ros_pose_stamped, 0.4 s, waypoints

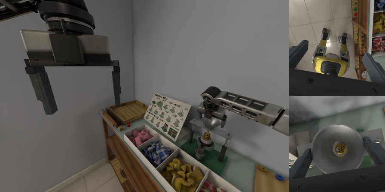R 486 -545 1081, 19 -46 -87, -93 -37 -1, 101. L 340 31 1315, 0 0 -100, 0 -100 0, 110. Base. Camera 130 -28 1389, 91 -28 -30, -29 -96 0
right_pose: {position: {x: 0.4862, y: -0.5448, z: 1.0809}, orientation: {x: 0.801, y: -0.541, z: 0.215, w: 0.142}}
right_gripper: {position: 0.1007}
left_pose: {position: {x: 0.3404, y: 0.0313, z: 1.3154}, orientation: {x: -1.000, y: 0.000, z: 0.000, w: 0.000}}
left_gripper: {position: 0.1100}
base: {forward: 0.0000, left: 0.0000, turn_left: 0.000}

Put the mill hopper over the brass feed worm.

right_pose: {position: {x: 0.4862, y: -0.5448, z: 1.0669}, orientation: {x: 0.802, y: -0.537, z: 0.216, w: 0.147}}
right_gripper: {position: 0.0907}
left_pose: {position: {x: 0.3392, y: 0.0317, z: 1.3153}, orientation: {x: -1.000, y: 0.000, z: 0.000, w: 0.000}}
base: {forward: -0.0001, left: 0.0000, turn_left: 0.000}
